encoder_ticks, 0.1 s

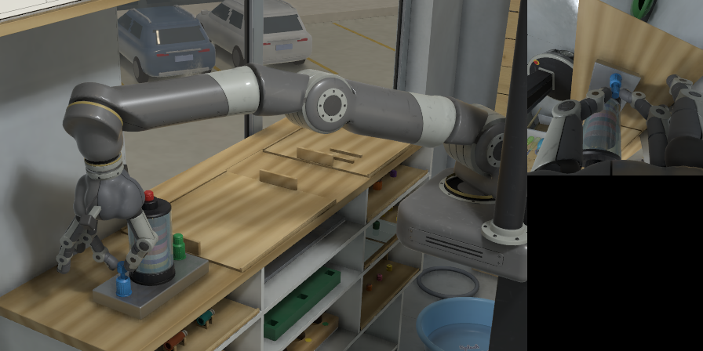R joints -58 65 9 26 -53 118 3, 449 618 96, 2 -15 -99, 95 33 -3, 11, tips 0 -18 175, 30 94 177, 0 17 178, -30 94 176. Torso joints 664. Base. Camera -487 1555 812, 52 -76 -39, -82 -57 1
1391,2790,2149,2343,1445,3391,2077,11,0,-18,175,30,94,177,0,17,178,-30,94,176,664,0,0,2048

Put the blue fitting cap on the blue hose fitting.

1388,2796,2146,2331,1442,3400,2070,0,0,-11,173,30,95,176,0,6,174,-30,94,176,664,0,0,2048
